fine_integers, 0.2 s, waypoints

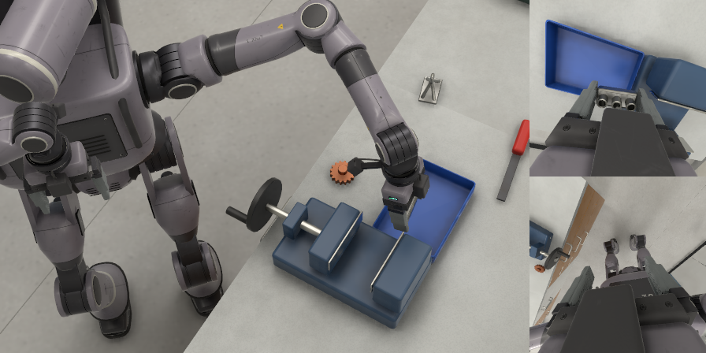R 339 37 339, 0 0 -100, 0 -100 0, 94. L 387 630 101, 11 13 -99, 79 -62 0, 70. Camera 1112 306 1507, -53 4 -85, 21 97 -9
33927,3732,33941,-31399,4,8,9400,38747,62978,10111,-27537,-13406,-2371,6950

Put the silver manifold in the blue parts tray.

33907,3757,33948,-31407,4,-1,9400,36703,66645,7110,-27459,-13416,-2359,5960
